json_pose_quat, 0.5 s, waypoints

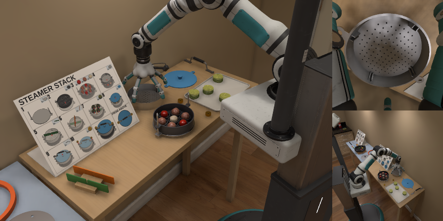R 640 238 935, 0 0 -100, 4 100 0, 158, tips 0 -108 135, 103 -33 135, 63 87 135, -63 87 134, -103 -34 134. Base. Camera -522 874 1763, 68 -44 -58, -55 -83 -2
{"arm": {"position": [0.640, 0.238, 0.935], "rotation": [0.001, -0.021, -1.000, -0.001], "gripper": 0.158, "thumb": [0.000, -0.108, 0.135], "index": [0.103, -0.033, 0.135], "middle": [0.063, 0.087, 0.135], "ring": [-0.063, 0.087, 0.134], "little": [-0.103, -0.034, 0.134]}, "base": [0.000, 0.000, 0.000]}

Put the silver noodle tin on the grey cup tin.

{"arm": {"position": [0.640, 0.237, 0.927], "rotation": [-0.001, -0.021, -1.000, 0.001], "thumb": [0.000, -0.100, 0.140], "index": [0.099, -0.032, 0.138], "middle": [0.060, 0.083, 0.139], "ring": [-0.060, 0.083, 0.138], "little": [-0.097, -0.032, 0.138]}}
